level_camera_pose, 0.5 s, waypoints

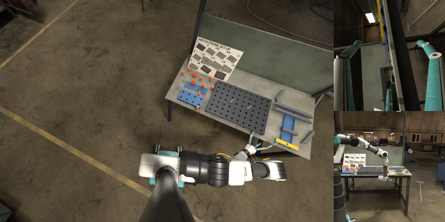R 811 1133 188, 84 5 54, -36 79 50, 175, tips 0 -96 200, 84 48 199, -84 48 200. Base. Camera 1961, -1 93 36, 100 1 0
R703783297584505554464579550175t500500500i500500500m500500500 B500500500

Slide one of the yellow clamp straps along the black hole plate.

R704783300i499500500
